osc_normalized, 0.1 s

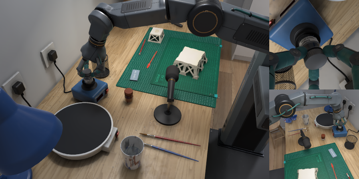R 178 -773 136, 5 -36 -93, 14 -92 36, 30, tips 0 -21 146, 21 12 146, -21 11 146. Camera 788 -369 698, -69 -23 -68, -31 95 -1

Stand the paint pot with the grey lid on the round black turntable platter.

[0.055, 0.015, 0.045, 0.001, 0.000, 0.024, 0.79, 0.000, 0.000, 0.000, 0.000, 0.000, 0.000, 0.000, 0.000, 0.000]
